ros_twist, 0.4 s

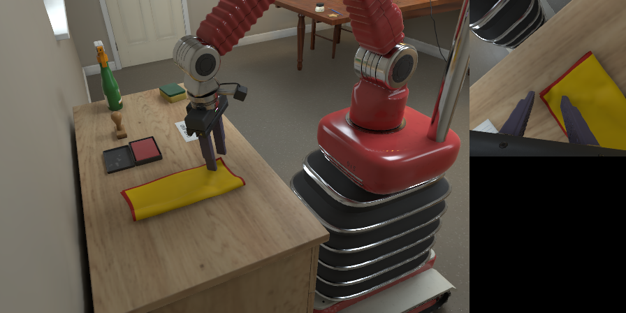R 548 31 885, -10 -11 -99, 70 70 -15, 50. Camera 769 758 1399, -29 -78 -56, -92 39 -6

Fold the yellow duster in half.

twist: {linear: {x: -0.063, y: -0.058, z: -0.016}, angular: {x: 0.13, y: -0.12, z: 0.00}}
gripper: {position: 0.050}
